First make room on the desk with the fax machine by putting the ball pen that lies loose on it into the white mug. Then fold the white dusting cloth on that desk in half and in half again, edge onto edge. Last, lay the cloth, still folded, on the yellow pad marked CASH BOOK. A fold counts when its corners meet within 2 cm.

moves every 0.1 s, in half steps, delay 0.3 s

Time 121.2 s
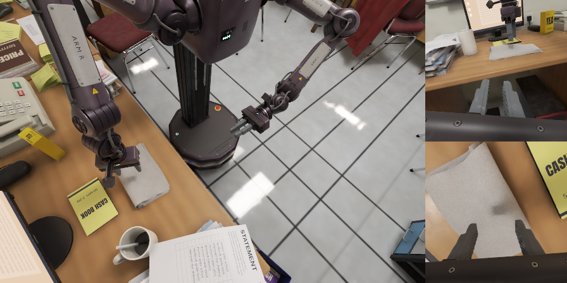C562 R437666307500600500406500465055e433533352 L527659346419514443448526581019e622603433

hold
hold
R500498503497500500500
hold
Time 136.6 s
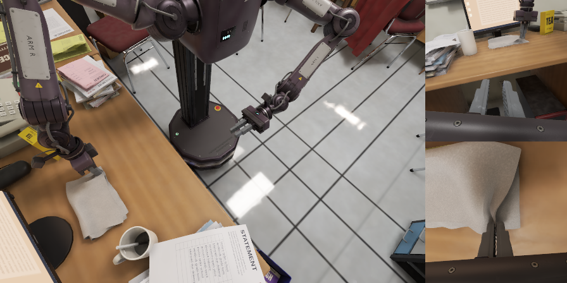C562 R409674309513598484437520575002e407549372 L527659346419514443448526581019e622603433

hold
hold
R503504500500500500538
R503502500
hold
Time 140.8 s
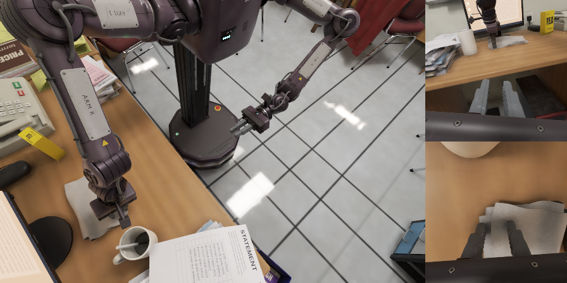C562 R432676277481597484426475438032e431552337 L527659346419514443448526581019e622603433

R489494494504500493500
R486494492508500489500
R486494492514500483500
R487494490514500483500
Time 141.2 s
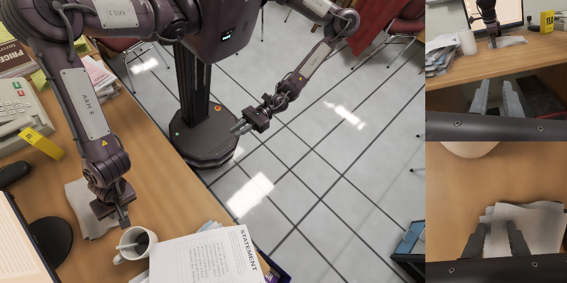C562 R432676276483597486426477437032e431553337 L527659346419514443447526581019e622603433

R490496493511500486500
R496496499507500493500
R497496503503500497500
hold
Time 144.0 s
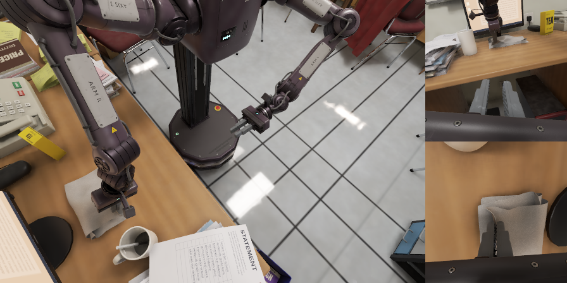C562 R431671280466590472431456442002e435547338 L527659346419514443448526581019e622603433

hold
hold
hold
hold
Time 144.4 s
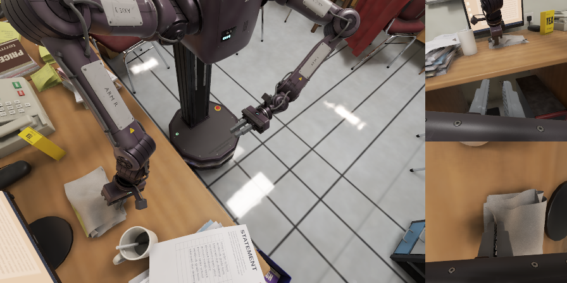C562 R432674281459584466435447446002e436550335 L527659346419514443448526581019e622603433

hold
hold
R500496500
R506498494
R508500489
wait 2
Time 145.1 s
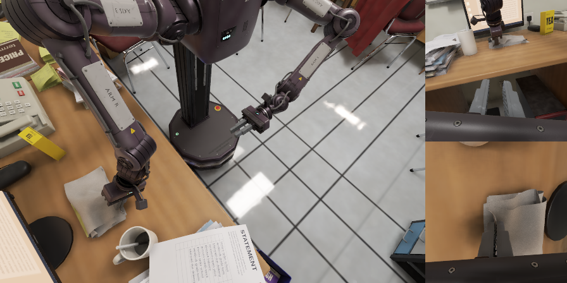C562 R432673280459585466435447446002e436550335 L527659346419514443448526581019e622603433

R500496503
hold
hold
hold
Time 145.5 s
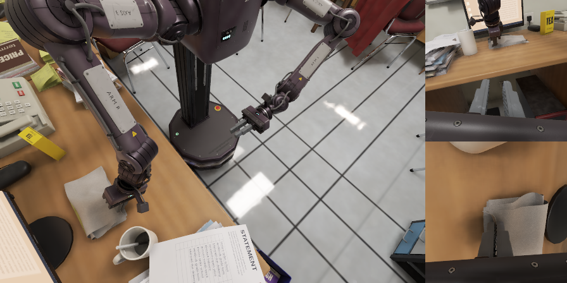C562 R433674279459585466435447446002e437551334 L527659346419514443448526581019e622603433

R499498501500500500518
R499496501
R500496503
hold
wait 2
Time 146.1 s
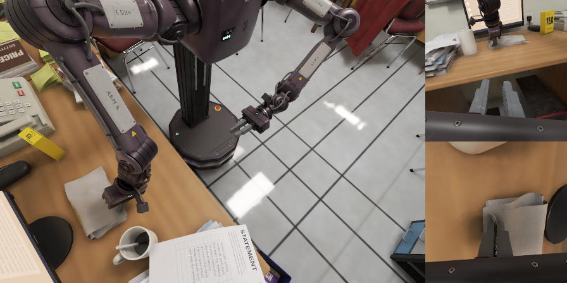C562 R433673279459585466435447445006e437551334 L527659346419514443448526581019e622603433

hold
R500496503
R500494503
hold
R503488506
R507476510
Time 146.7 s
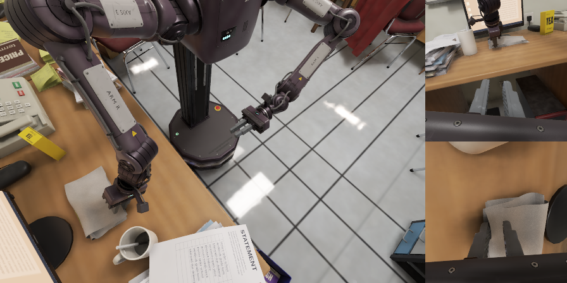C562 R433673279459585466435447445020e437550335 L527659346419514443448526581019e622603433

R511466514503500497500
R514460520507500490500
R513460524513500484500
R510464527520500477500
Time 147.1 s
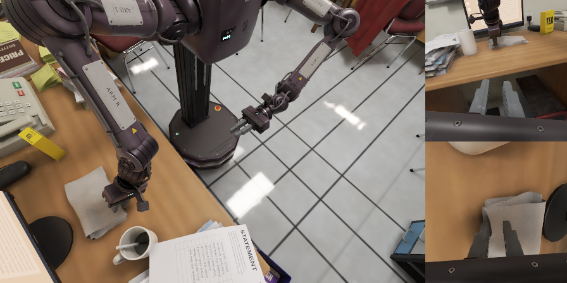C562 R434670280460585466435447445020e437547337 L527659346419514443448526581019e622603433

R507476521517500480500
R504488510507500490500
hold
hold
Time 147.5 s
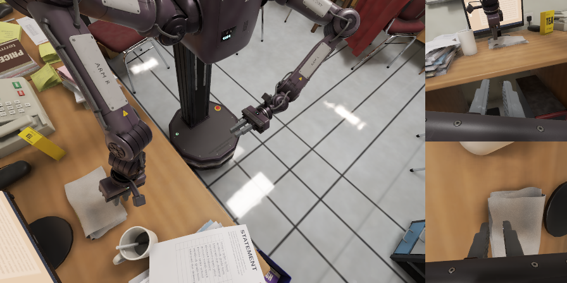C562 R437662285471593476429463440020e433540345 L527659346419514443448526581019e622603433

R500498503
R503488511501500499540 L500498503500500500540
R507468524504500496540 L500498503500500500540
R514446537506500494540 L500498503500500500540
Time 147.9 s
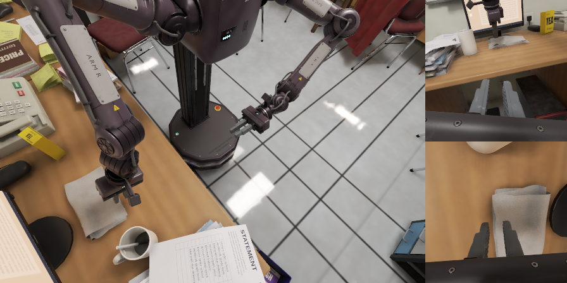C562 R437662285474594477428465440020e432540345 L527659346419514443448526581019e622603433

R520430548508500491540e475472557 L501498504500500500540
R526424556510500490540e450492566 L501498504500500500540
R532428562510500490540e440510564 L500498503500500500540
R539432566508500491540e443522556 L499500501500500500540
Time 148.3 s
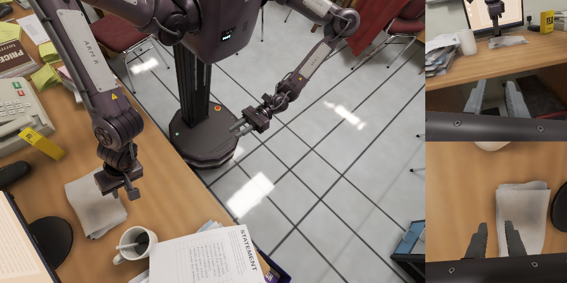C562 R439653291477595481427470439040e430533355 L527659346419514443448525581044e622603433

R546436567508500491534e448530544 L499500501500500500531
R544442563508500491500e468518533
R537452553507500493500
R524468535
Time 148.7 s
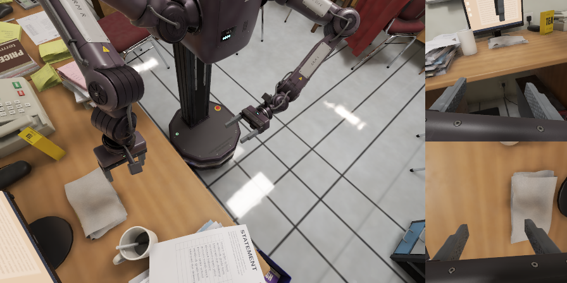C562 R449636306486598487425481437104e417537369 L527660346419514443448525581108e622603433

R511488517504500499500
hold
hold
hold
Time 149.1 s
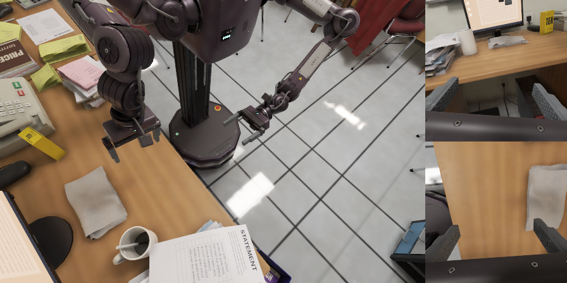C562 R454629314489599491425485436110e415537374 L527660346419514443448525581110e622603433

hold
hold
hold
hold
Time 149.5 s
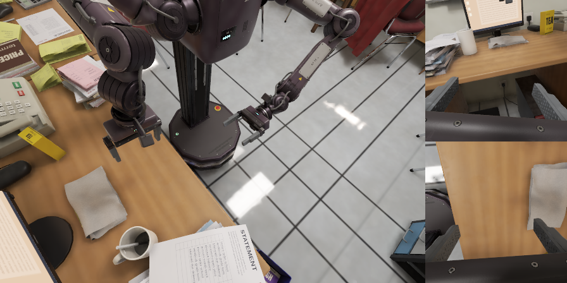C562 R454629314489599491424486436110e415537374 L527660346419514443448525581110e622603433

hold
hold
hold
hold
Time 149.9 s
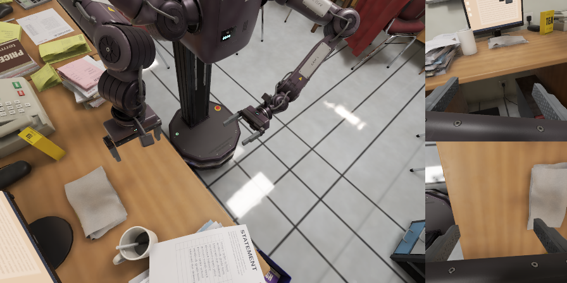C562 R454629314489599491424486436110e415537373 L527660346419514443448525581110e622603433

hold
hold
hold
hold
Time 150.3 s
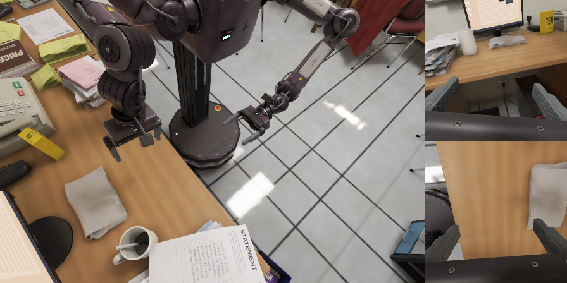C562 R454629314489599491424486436110e415537373 L527660346419514443448525581110e622603433

done
